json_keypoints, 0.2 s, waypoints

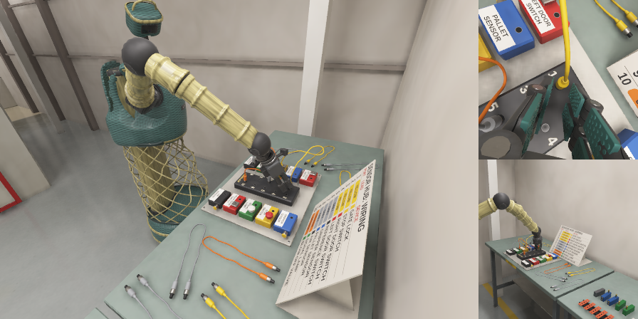R 835 -569 933, 44 18 -88, 40 -92 1, 25. Base. Camera 794 -1313 1510, -16 84 -52, 99 16 -5
{"arm": {"points": [782.6, -590.2, 1038.2, 826.4, -548.1, 932.3, 844.3, -589.0, 932.9]}, "base": [0.0, 0.0, 0.000]}

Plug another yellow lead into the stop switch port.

{"arm": {"points": [764.5, -596.6, 1078.5, 806.9, -555.2, 971.8, 824.8, -596.1, 972.4]}, "base": [0.0, 0.1, 0.000]}
